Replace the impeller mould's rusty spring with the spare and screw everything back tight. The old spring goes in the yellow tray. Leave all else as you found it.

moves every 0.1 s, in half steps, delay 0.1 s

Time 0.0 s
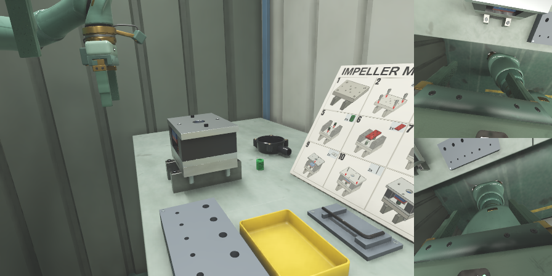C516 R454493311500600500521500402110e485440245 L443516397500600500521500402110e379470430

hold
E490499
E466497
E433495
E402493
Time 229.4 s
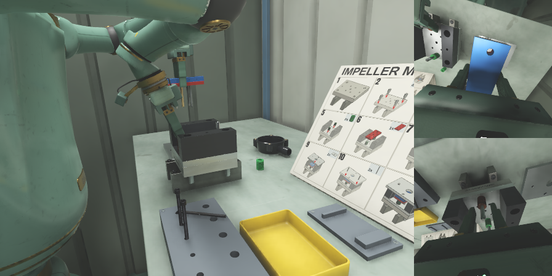C516 R481540400533594511469500595033e503477335 L479513446500600500469500595056e418471483

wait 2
R498502499
R498506499500500500503
R499510497
R499510497500500500497
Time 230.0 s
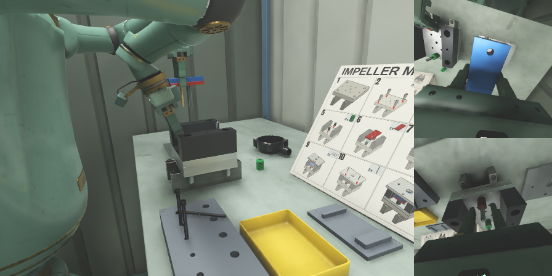C516 R481541400532594510469500595037e503477335 L479513446500600500469500595056e418471483

R499512497
R499512497
R499512497
R499510497
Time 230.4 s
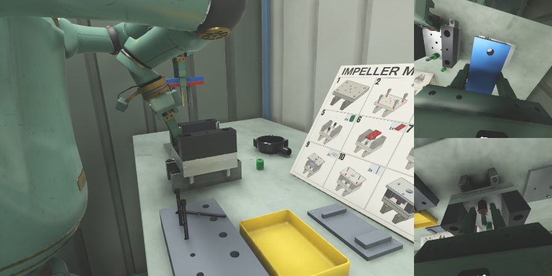C516 R481544400532594510469500595031e503479335 L479513446500600500469500595056e418471483

R499508497
R498506499502500501503
hold
R499500497500500500495
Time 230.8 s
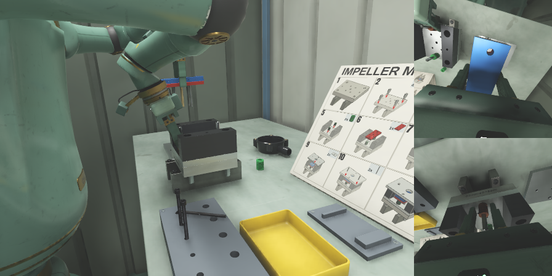C516 R481546399532594511469500595034e503480335 L479513446500600500469500595056e418471483

hold
hold
hold
hold
R498498499500500500470
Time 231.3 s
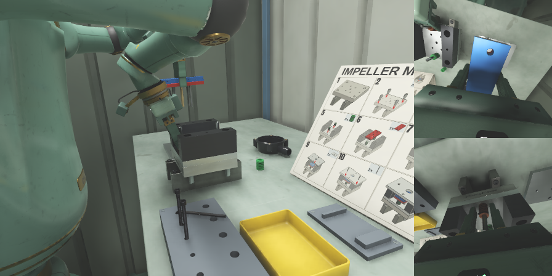C516 R481546399532594511469500595030e503480335 L479513446500600500469500595056e418471483

hold
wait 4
R500494500
R501490498
R499488497
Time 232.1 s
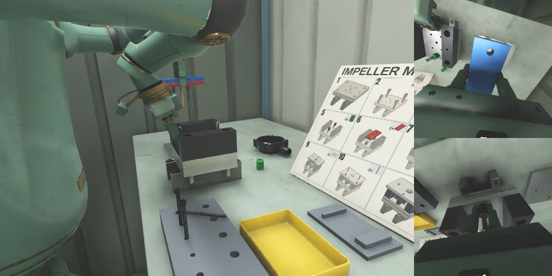C516 R481546399532594511469500595020e503480335 L479513446500600500469500595056e418471483

R499486497
R501482498
R501480498
R500480500
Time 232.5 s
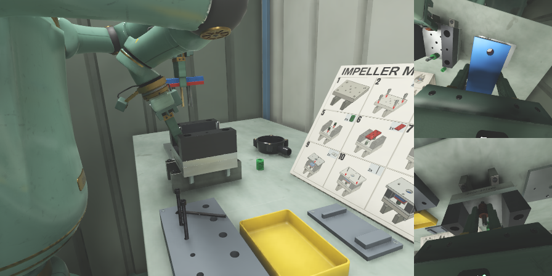C516 R481543399532594511469500595020e503478335 L479513446500600500469500595056e418471483

R498480499
R499478497
R499476497
R499476497
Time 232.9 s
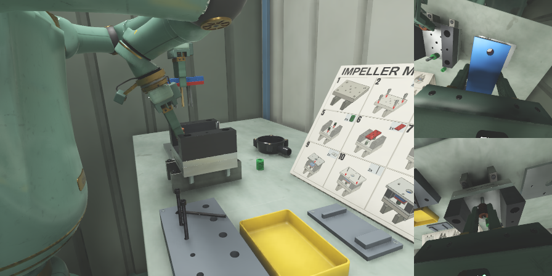C516 R481539399532594511469500595020e504475334 L479513446500600500469500595056e418471483

R498478499
R498478499
R498478499
R498478499
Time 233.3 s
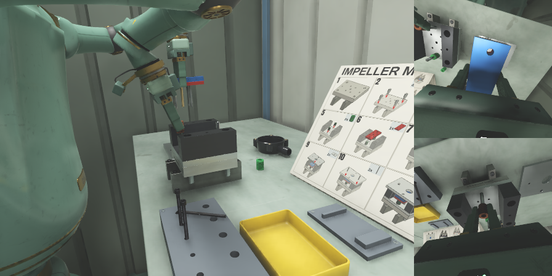C516 R481533399532594511469500595020e504471334 L479513446500600500469500595056e418471483

R498480499
R499482497
R499484497
R498486499
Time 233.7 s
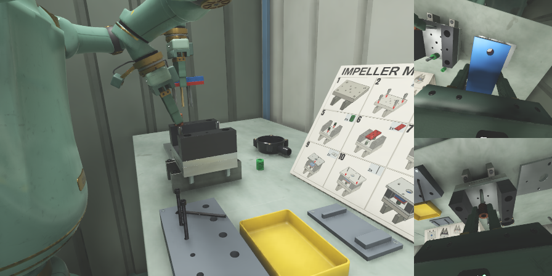C516 R481530399532594511469500595020e504469334 L479513446500600500469500595056e418471483

R500490500
R500494500
hold
hold
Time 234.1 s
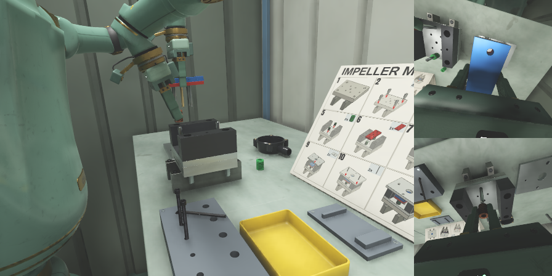C516 R481528399532594511469500595020e504468334 L479513446500600500469500595056e418471483

R503496490500498500500
R508494482500496500500
R512492475500494500500
R515492471500494500500
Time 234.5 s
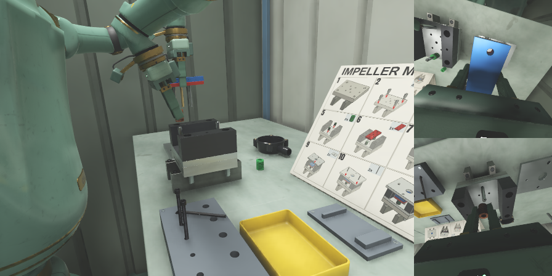C516 R482527398532594511467500595020e505468332 L479513446500600500469500595056e418471483

R519492468500492500500
R520492462500492500500
R522494459500492500500
R525496455498492499500
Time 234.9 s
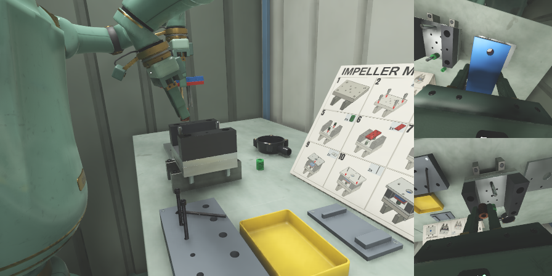C516 R486526391531594513462499593020e509466324 L479513446500600500469500595056e418471483

R530498453498492499500
R533502450500492500500
R535506448500492500500
R539508445500490500500
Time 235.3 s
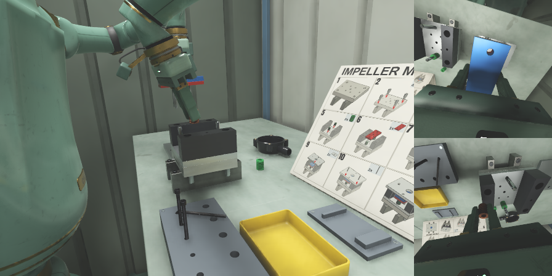C516 R492525381530594515456500590020e513466311 L479513446500600500469500595056e418471484

R541510444500490500500
R542510440498492499500
R543514438498492499500
R545518439500490500500
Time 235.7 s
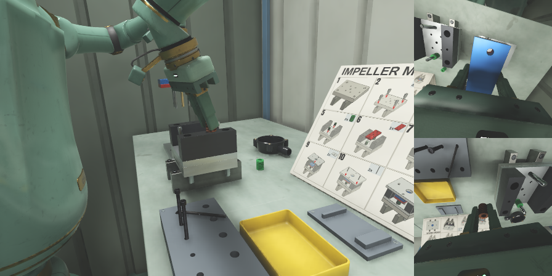C516 R502528368529594517450500586020e516467294 L479513446500600500469500595056e418471484

R542518440500490500500
R541516444500492500500
R536518446500492500500
R534522446500492500500
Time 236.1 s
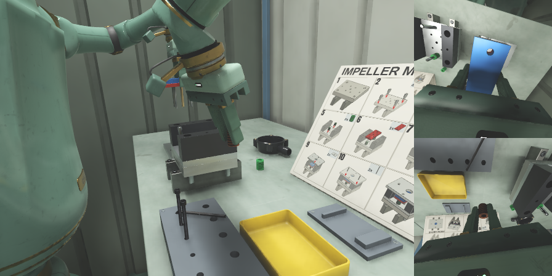C516 R511532356528594519444500583020e514470276 L479513446500600500469500595056e418471483

R535526442501492498500
R536530440501492498500
R532536439500492500500
R531540443498492499500
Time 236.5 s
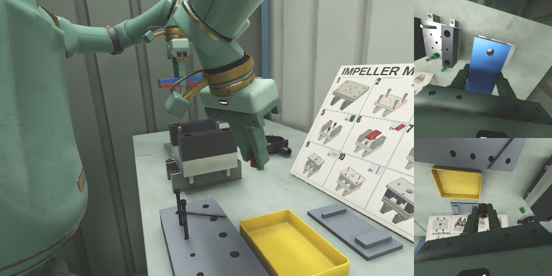C516 R519538343527594521438500579020e509474260 L479513446500600500469500595056e418471483

R526542452498494499500
R522542463500494500500
R516540476
R509540486501498498500
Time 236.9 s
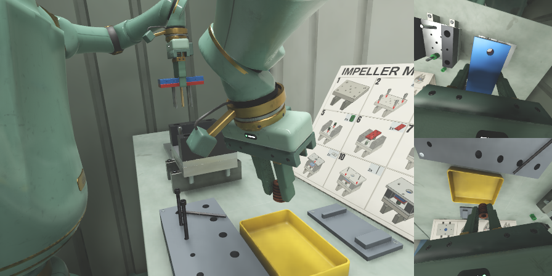C516 R526548332525594522434500575020e504480250 L479513446500600500469500595056e418471483

R504540493501498498500
R501538496
R501536498
R500534500
